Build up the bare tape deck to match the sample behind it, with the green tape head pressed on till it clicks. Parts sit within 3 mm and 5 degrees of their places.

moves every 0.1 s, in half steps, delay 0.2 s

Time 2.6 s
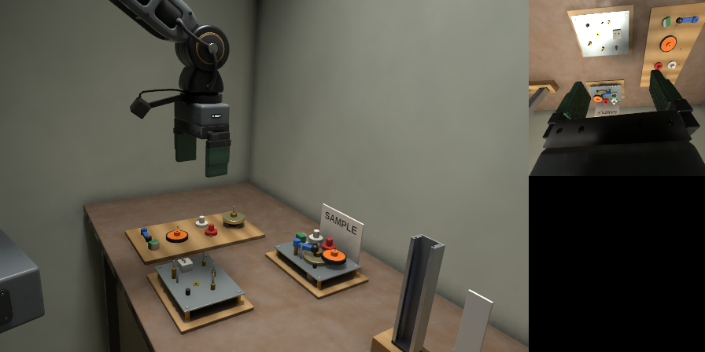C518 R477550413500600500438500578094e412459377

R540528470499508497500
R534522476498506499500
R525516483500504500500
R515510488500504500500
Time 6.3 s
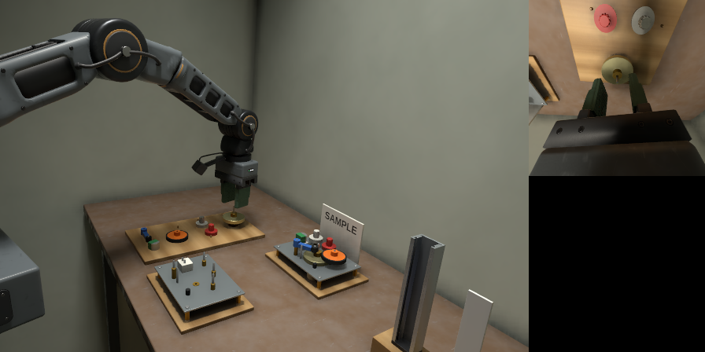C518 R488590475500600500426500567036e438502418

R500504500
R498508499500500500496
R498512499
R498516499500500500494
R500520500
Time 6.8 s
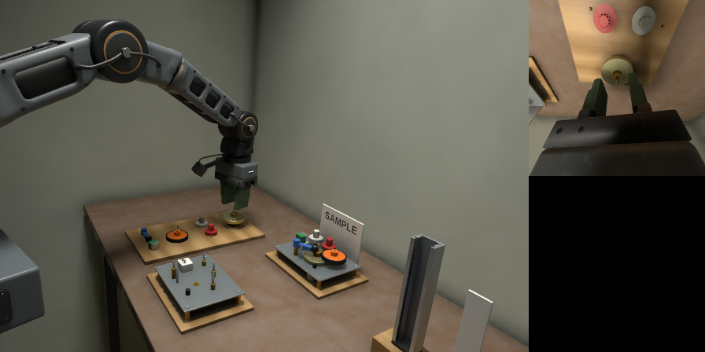C518 R488590475500600500426500567036e438503418

R500520500
R498520499
R498518499500500500496
R500514500
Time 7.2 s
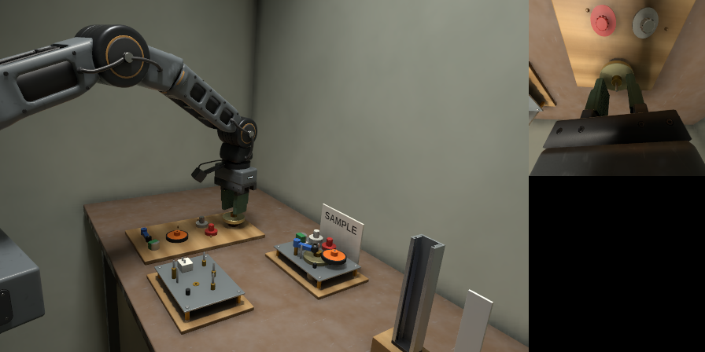C518 R488594475500600500426500567030e438505418

R500510500
hold
R500502500
R500500500500500500494
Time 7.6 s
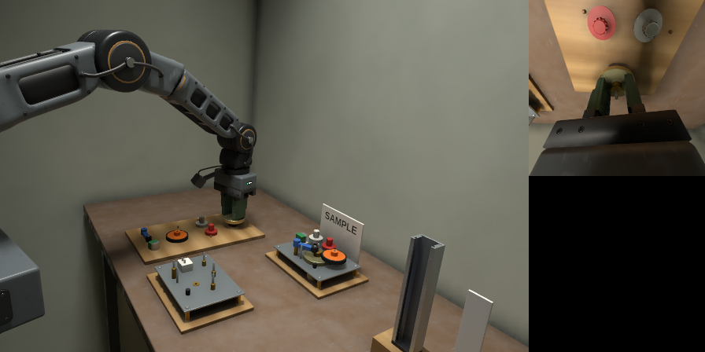C518 R488597474500600500426500567026e438507419

hold
R500500500500500500494
hold
R500500500500500500494
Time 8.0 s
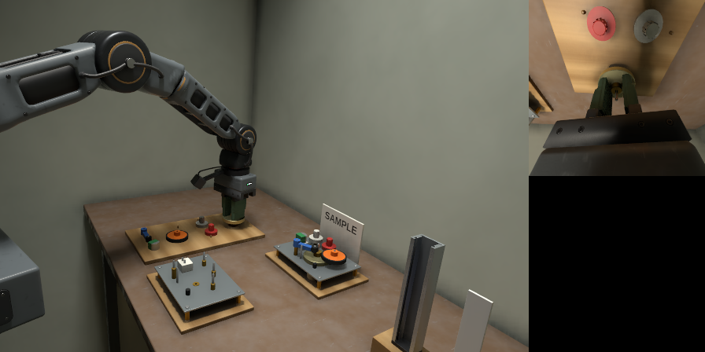C518 R488598474500600500426500567020e438507419

hold
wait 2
R500496500
R500492500
R500484500
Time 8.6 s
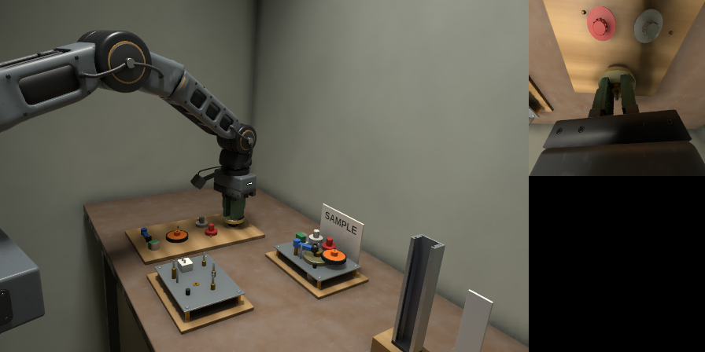C518 R488598474500600500426500567015e438507419

R500478500
R500472500
R500464500
R500458500
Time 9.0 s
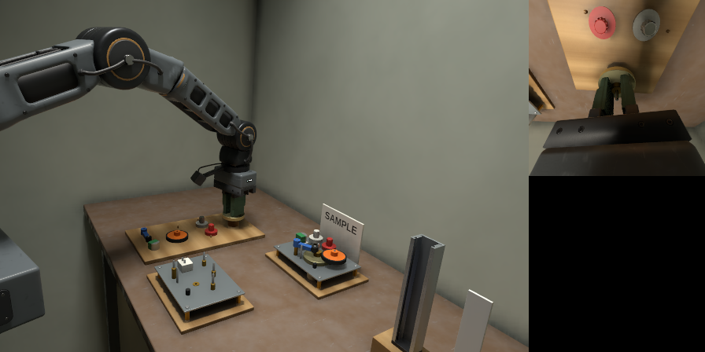C518 R488595475500600500426500567015e438505419

R500452500
R499450496500502500500
R498448487500506500500
R494458468500514500500
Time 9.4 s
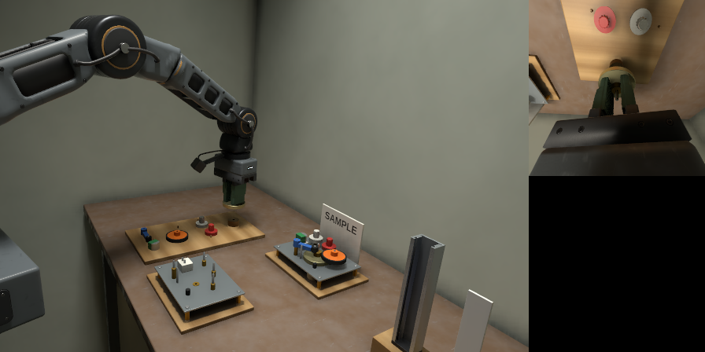C518 R488587475500600500426500567015e437500417

R492470451500520500500
R490484439500522500500
R490492433500524500500
R489498428500526500500
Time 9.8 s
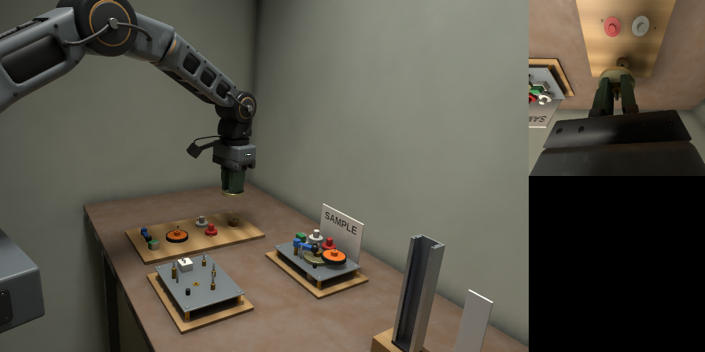C518 R487578468500600500432500573015e435491412

R490496426500526500500
R490496426499526502500
R490496426497526501500
R489496424498528499500
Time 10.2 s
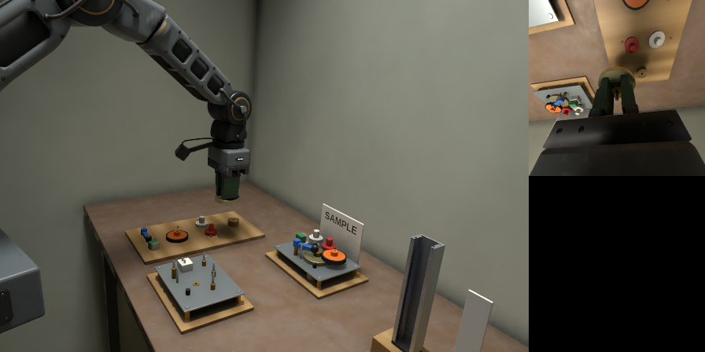C518 R484577454500600501447500585015e432481404

R489496422500528500500
R489496424500526500500
R490496426500526500500
R488496426500526500500
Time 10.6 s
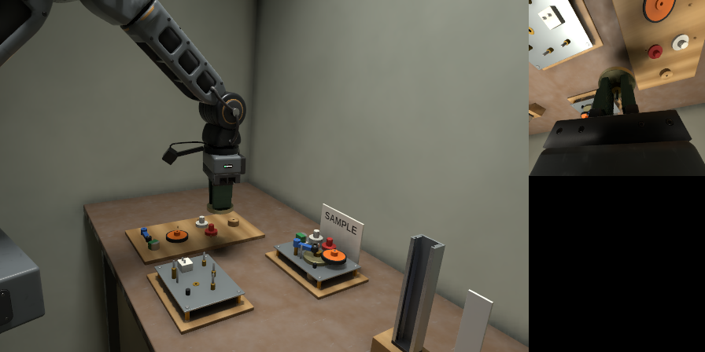C518 R482577438500600500465500594015e430474396

R488496426499526502500
R490496426497526501500
R490496431498524499500
R490496433500520500500
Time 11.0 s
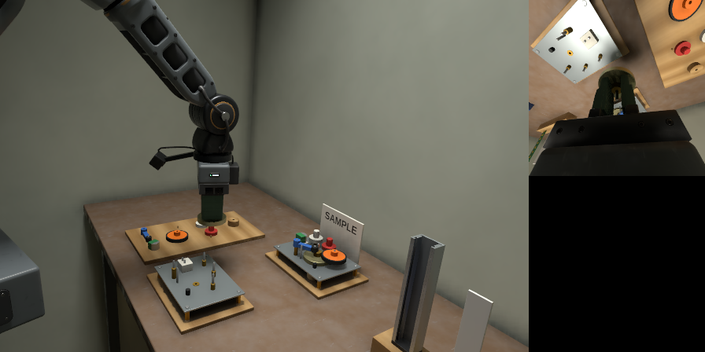C518 R480576422500600501483499599015e428469388

R490498437500514500500
R492504444
R492512451
R494524462
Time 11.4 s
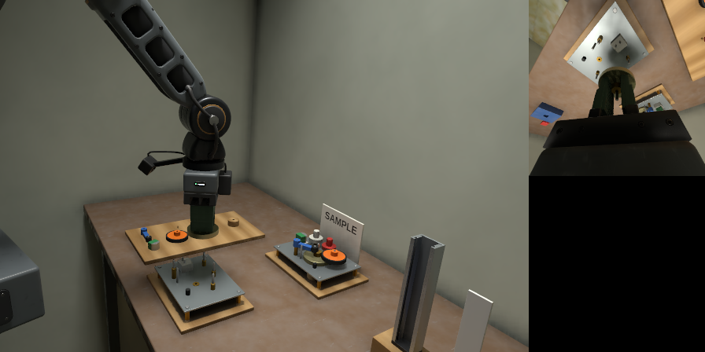C518 R478576407500600501498499600015e425465381

R497536478
R498540493
R500534500
R500528500
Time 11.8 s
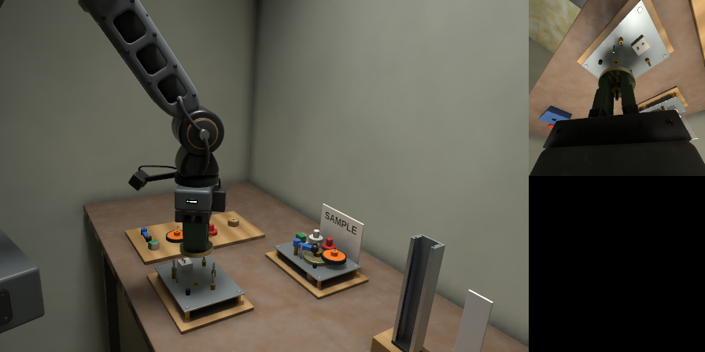C518 R477581399500600500498500600015e427465379

R500522500
R500516500500502500500
R500508500
R500502500
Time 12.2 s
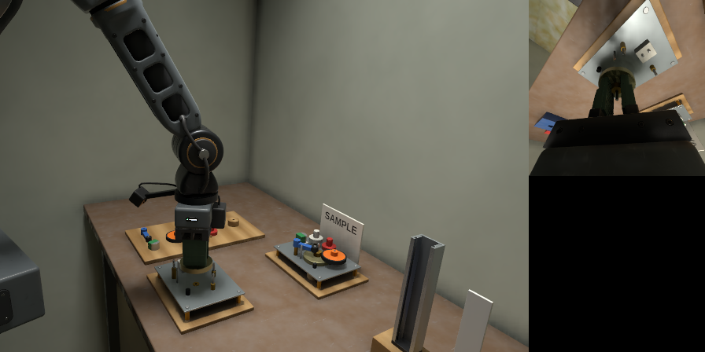C518 R477587399500600500498500600015e431468381

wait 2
R500500500
hold
R500500500
R500502500
R500504500
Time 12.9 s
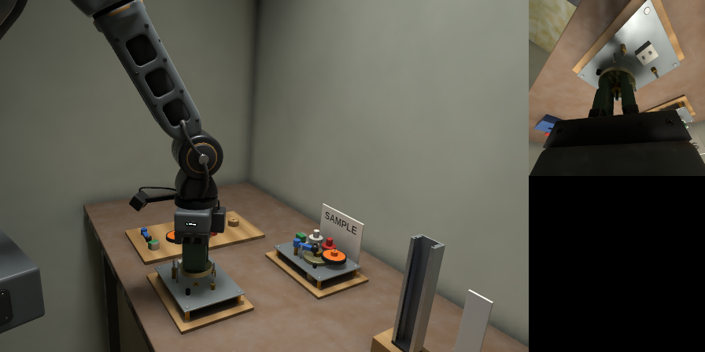C518 R477589399500600500499500600015e432469381

R500506500
R500508500
R500510500
R500510500
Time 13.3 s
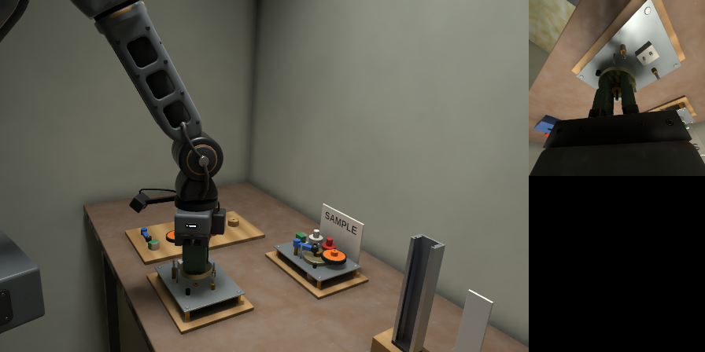C518 R477590399500600500499500600015e433470381

R502510501
R500510500
R500510500
R498508499
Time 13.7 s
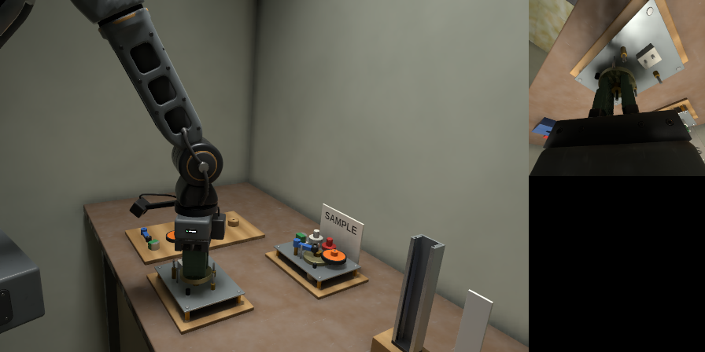C518 R477592399500600500499500600015e434471382

R500508500
R500506500
hold
R500500500
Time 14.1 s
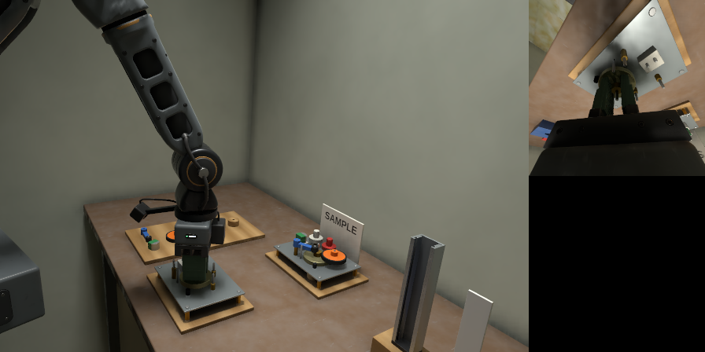C518 R477594399500600500499500600015e436472382

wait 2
R500500500
R500502500
R500506500
R500506500
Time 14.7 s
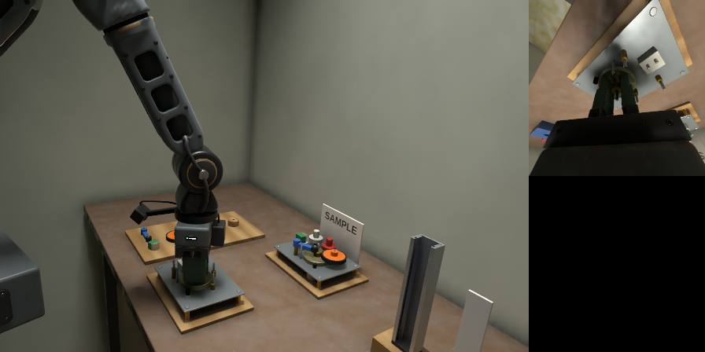C518 R477595399500600500499500600015e436472383

R500504500
R500502500
hold
hold
R500504500500500500514
R500504500500500500509
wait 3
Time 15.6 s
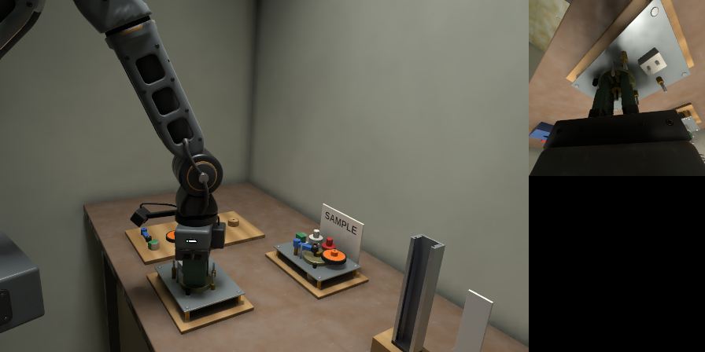C518 R477596399500600500499500600015e437473383

hold
hold
hold
hold
hold
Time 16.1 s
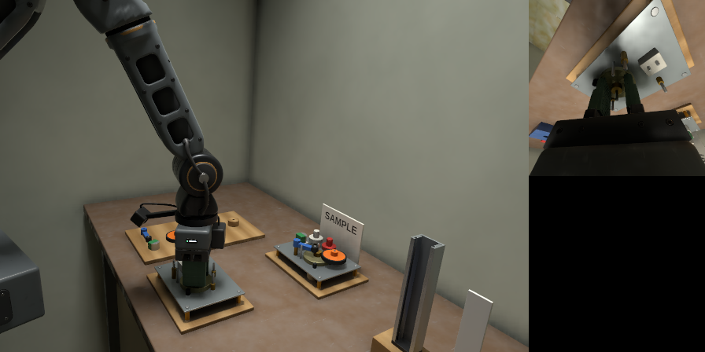C518 R477596399500600500499500600024e437473383

R500498500
R500490500
R500478500
R500466500
R500456500
R501448504
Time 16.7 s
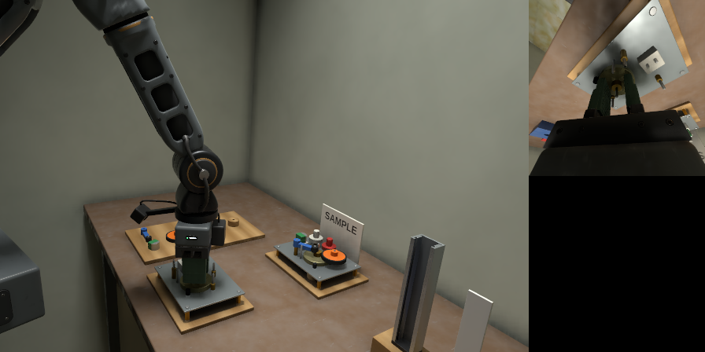C518 R477594399500600500499500600024e435472382

R499448521500496500500
R499456540500494500500
R500474561500486500500
R499492574500480500503
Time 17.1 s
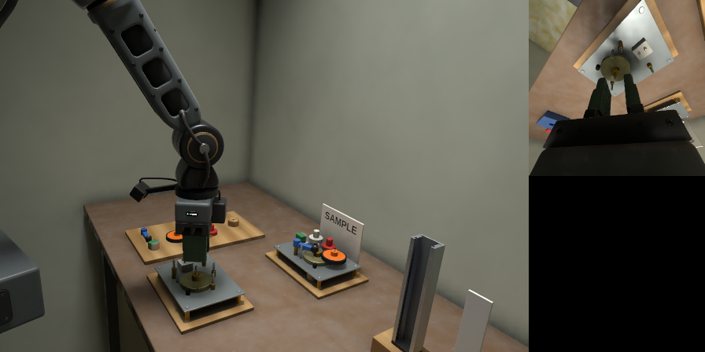C518 R477583401500600500498500600024e429467380

R500502583500476500500
R498506589500474500504
R498506589500474500500
R500506591502474501500
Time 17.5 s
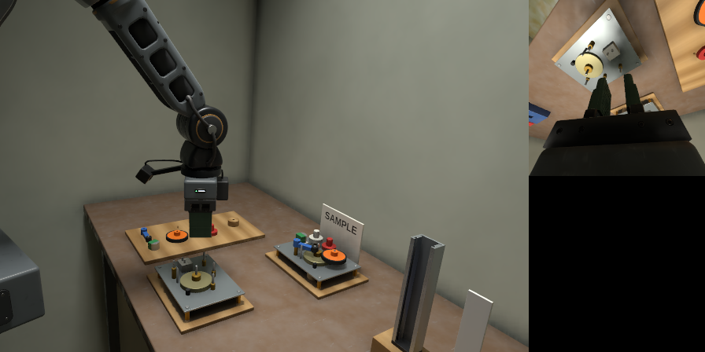C518 R477580416500600500485500599024e427468386

R500504589502474501500
R500506589500474500504
R498506584500474500500
R497506580502476501500
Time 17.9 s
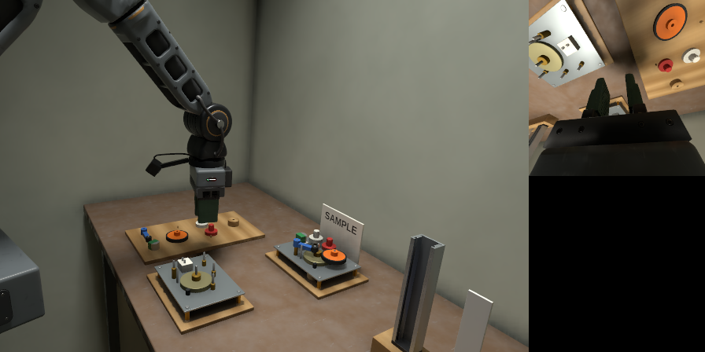C518 R476581435500600500466500594028e429473396

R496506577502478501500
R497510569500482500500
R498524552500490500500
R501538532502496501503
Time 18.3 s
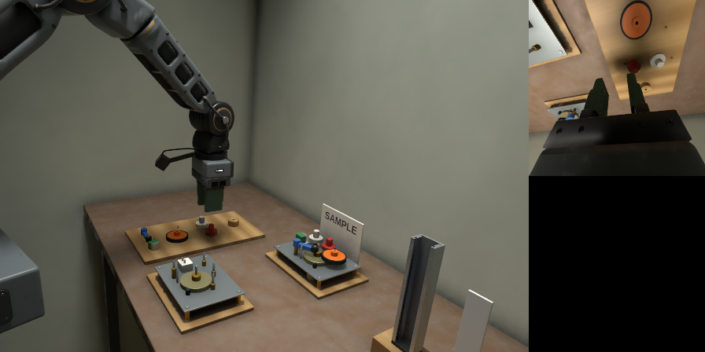C518 R476583452500600500450500587032e430480405

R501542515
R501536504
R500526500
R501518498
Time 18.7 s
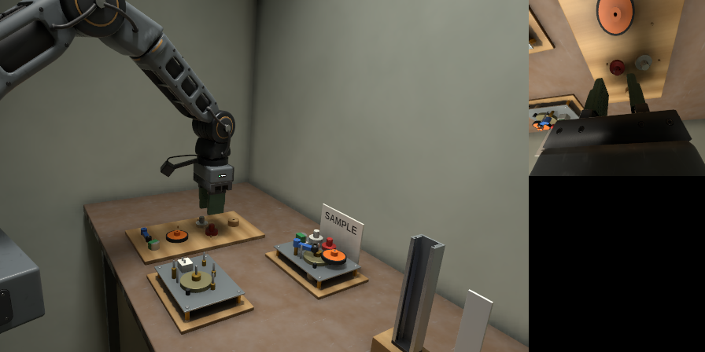C518 R476589460499600500446500584032e432487411

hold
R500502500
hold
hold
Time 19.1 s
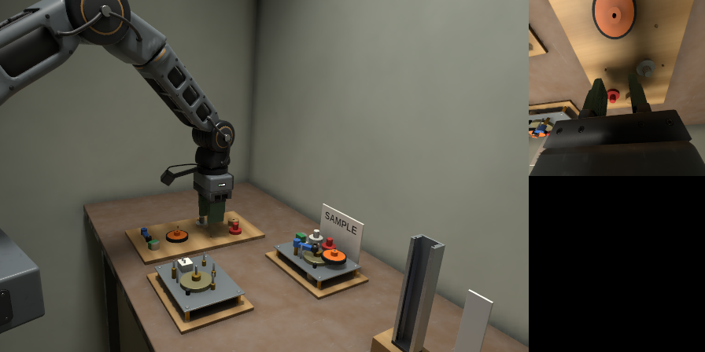C518 R476594460499600500446500584035e433489412

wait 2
R506500500500500500497
R516500503
R528500506
R535500508
R541498510
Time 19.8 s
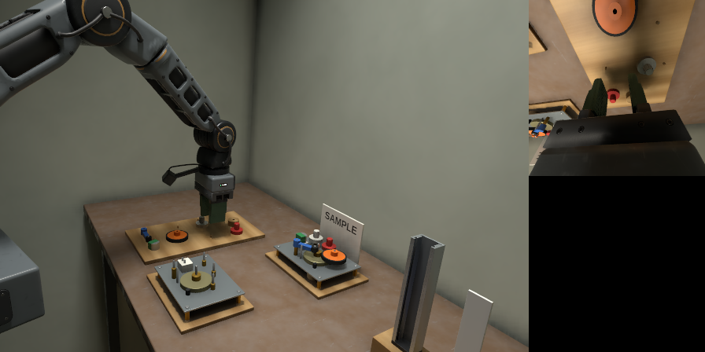C518 R477594461499600500446499584035e433489412

R545500512501500498497
R543504511
R536510506
R522514504
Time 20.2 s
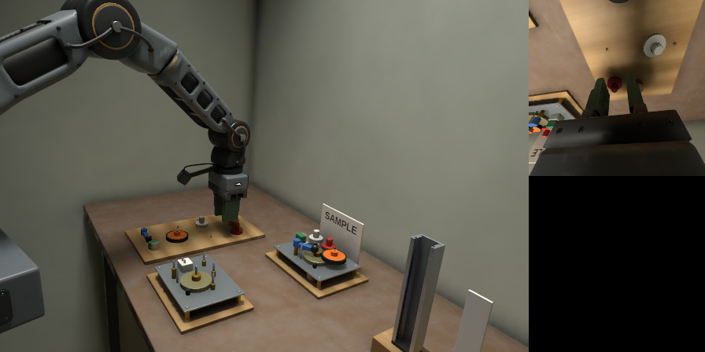C518 R485593463500600500446500584029e437495413

R508516501
hold
hold
R500500500
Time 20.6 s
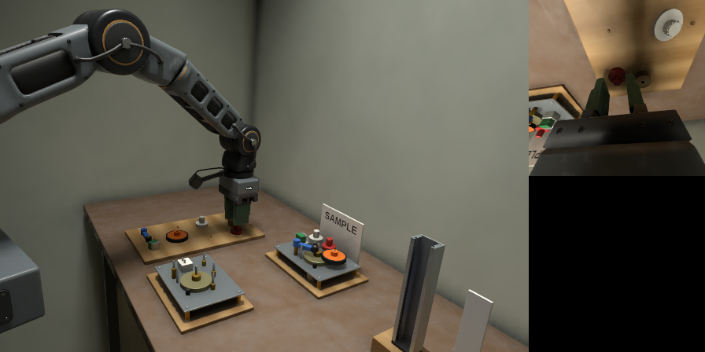C518 R490596464500600500446500584029e440499414

hold
R500502500500500500497
R500504500
R500508500
R500514500500500500497
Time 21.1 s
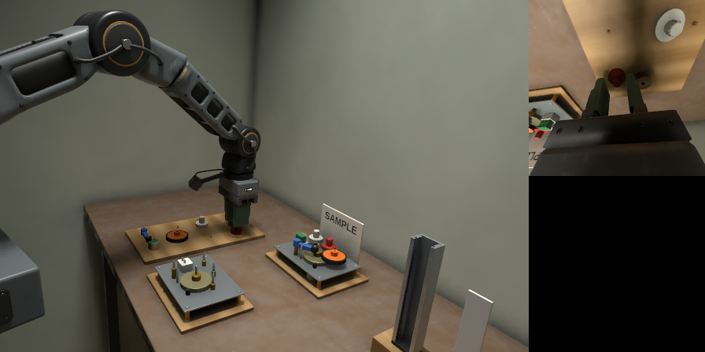C518 R490597464500600501446500584029e440500414

R502518501500500500497
R501516503
R499512502
hold
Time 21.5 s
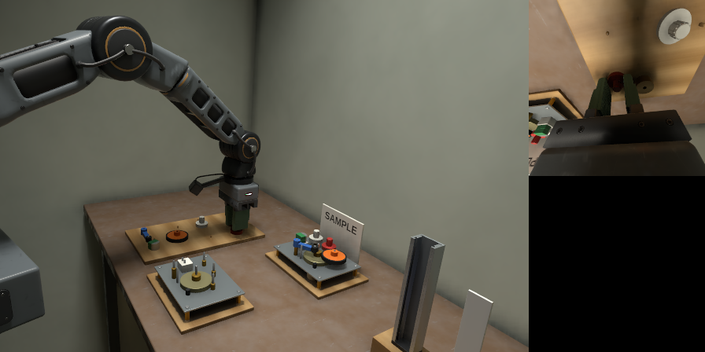C518 R491600464500600500446500584023e441502414

R500502500
R501500498500500500494
hold
R500500500500500500494
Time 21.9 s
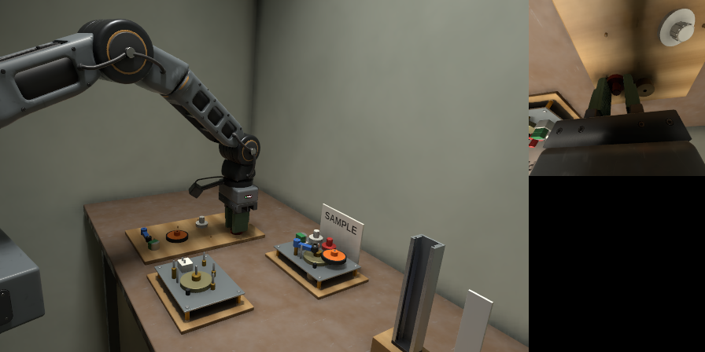C518 R490601464500600500446500584019e441503415

hold
R500500500500500500496
hold
hold
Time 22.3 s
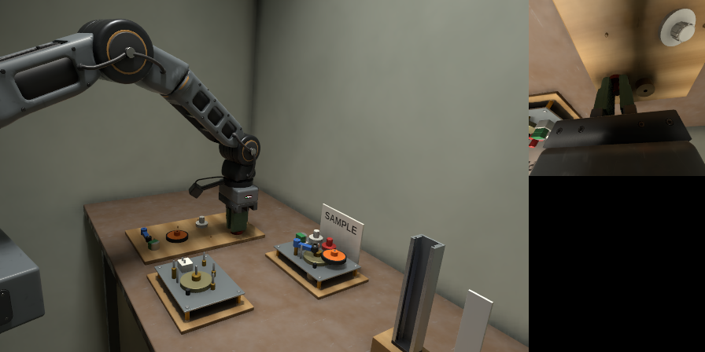C518 R490601464500600500446500584011e441503415

hold
R500496500
R500490500
R500480500
R500472500
R500464500
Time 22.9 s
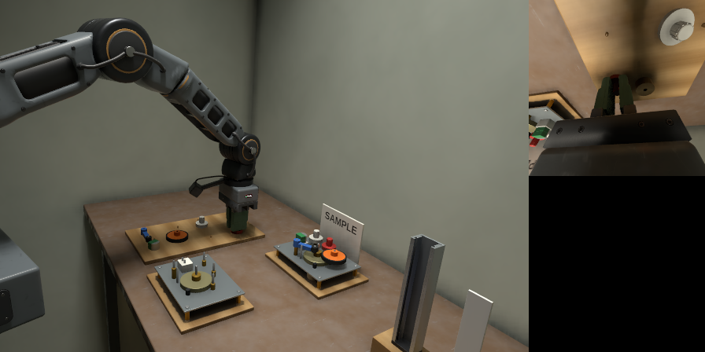C518 R490600464500600500446500584011e441502414

R500456500
R499450496
R498448487
R495456466
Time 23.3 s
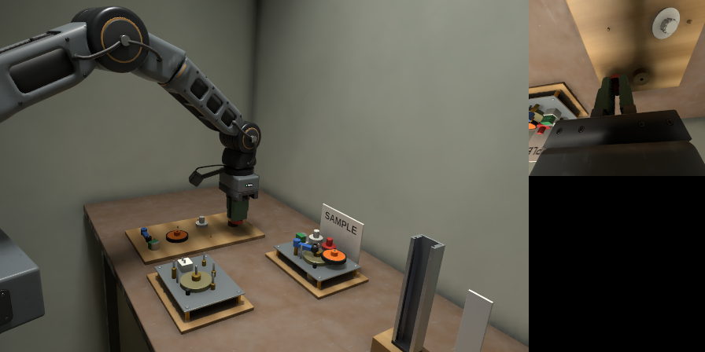C518 R490591464500600501446500584011e439496412

R493470449
R491482435
R492492427
R491496425497500501500
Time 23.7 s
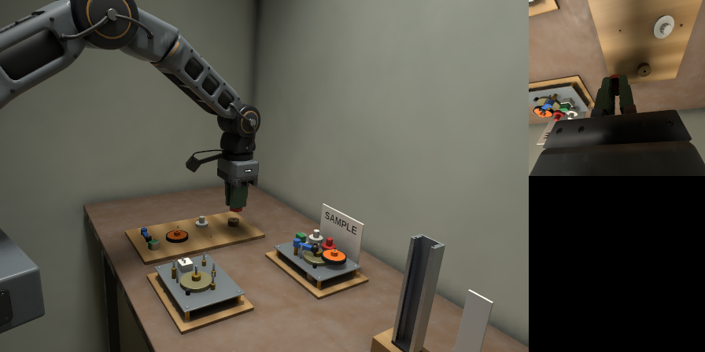C518 R489584458500600501446500584011e437489408

R491496423
R491494423
R491494423
R491496423
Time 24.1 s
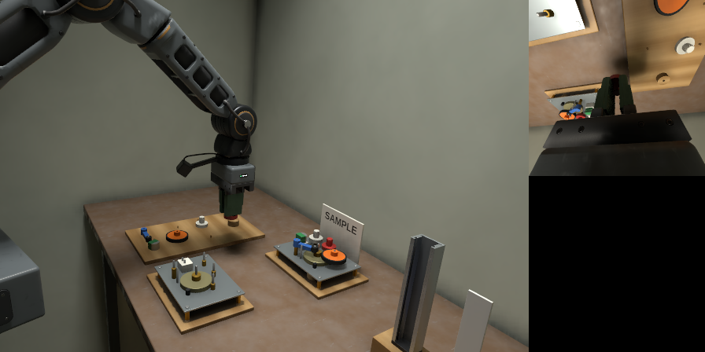C518 R488582442500600500446500584011e435480400

R491496423
R492496427
R492496432
R492496438
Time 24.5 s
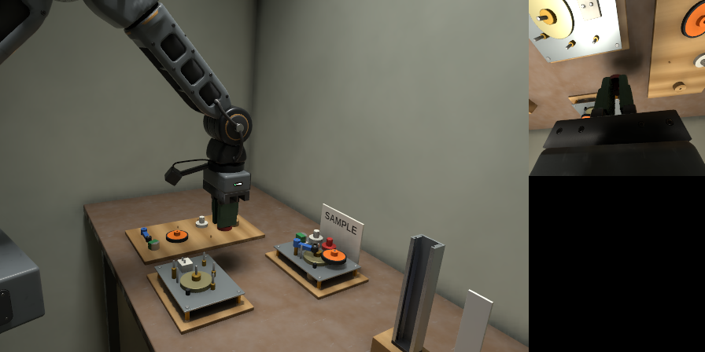C518 R486581425500600500446500584011e433474392

R493498442
R494508451
R495518460
R497524478
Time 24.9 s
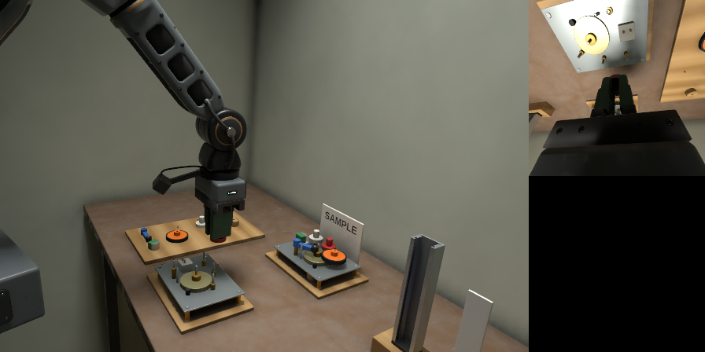C518 R484581412500600500446500584011e432470385

R499526491
R500522500
R500514500
R500506500
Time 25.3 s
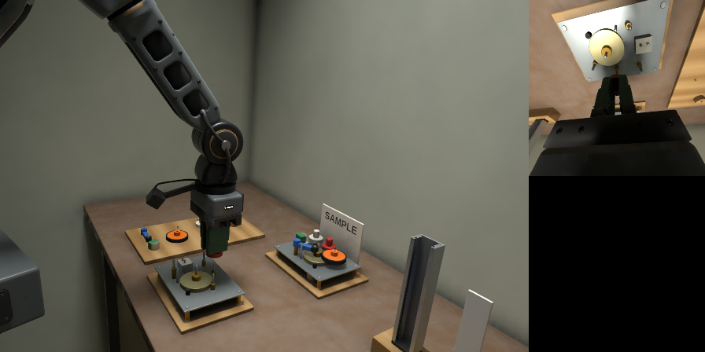C518 R484585406500600500446500584011e434471384

hold
hold
hold
hold
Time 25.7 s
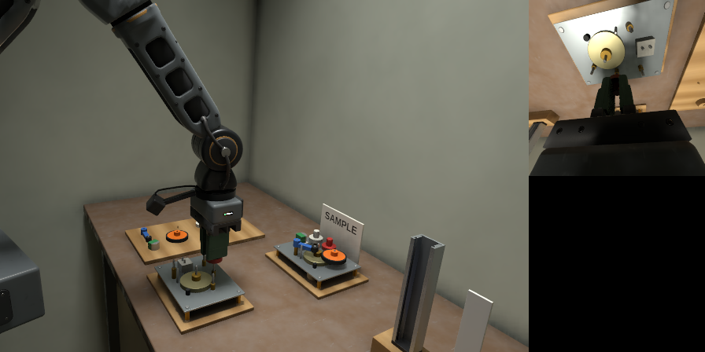C518 R484587406500600500446500584011e435472384

R500502500
R500504500
R498506499
R498506499
R500508500
R502508501
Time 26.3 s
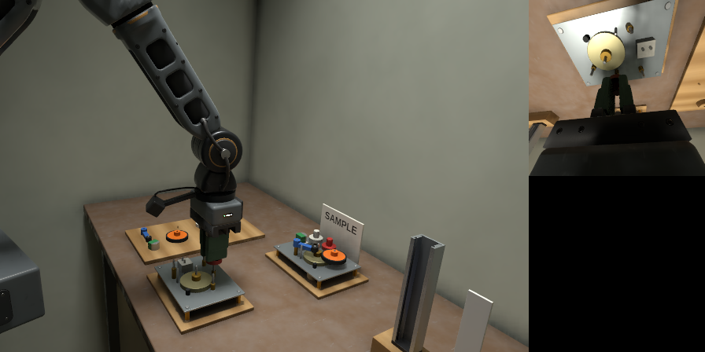C518 R483588406500600500446500584011e435472384

R500506500
R500504500
hold
R500502500
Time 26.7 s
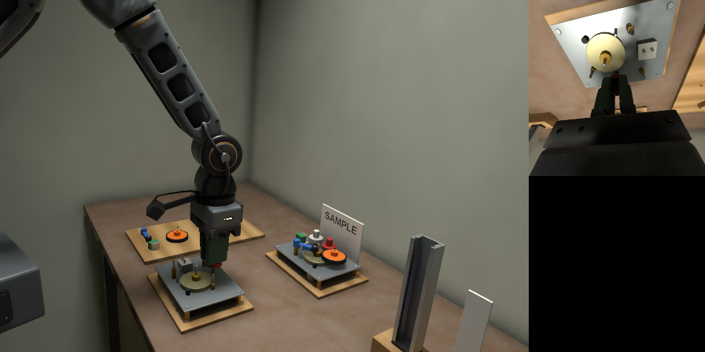C518 R484590406500600500446500584011e436473385

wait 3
R500502500
R500504500
R500506500
R500508500
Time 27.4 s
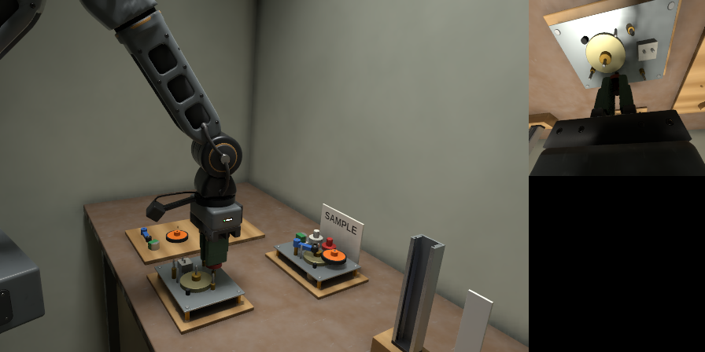C518 R484590406500600500446500584011e436473385

R500510500
R500510500
R500508500
R500506500
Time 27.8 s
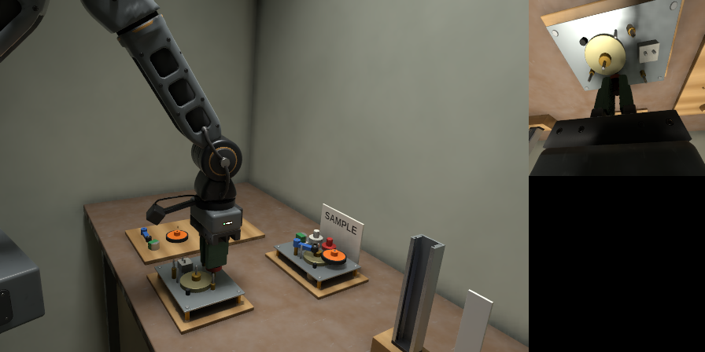C518 R484592406500600500446500584011e437474385

hold
hold
R500500500500500500515
R500500500500500500510
hold
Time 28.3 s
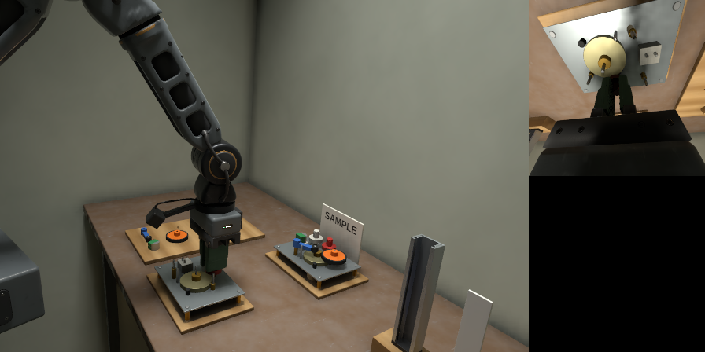C518 R484593406500600500446500584011e438475386

hold
hold
hold
hold
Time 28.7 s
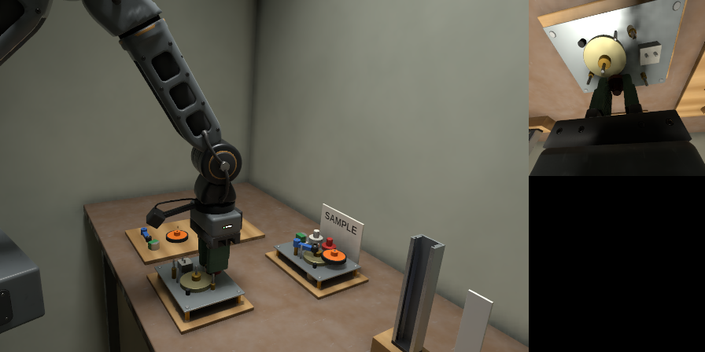C518 R484593406500600500446500584021e438475386

hold
R500496500
R500490500
R500478500
R500470500
R500460500
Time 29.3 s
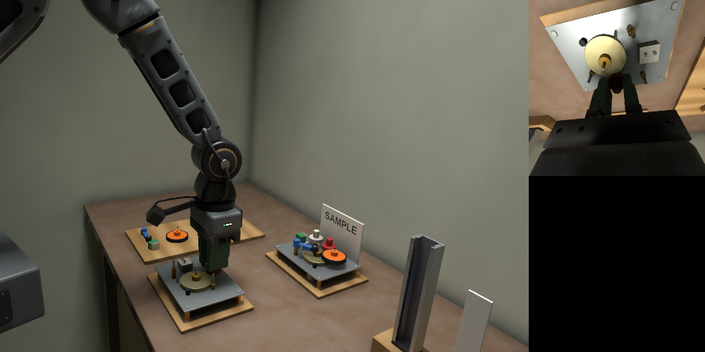C518 R484591406500600500446500584021e437474385

R498454506
R496454524
R491464543
R488480559
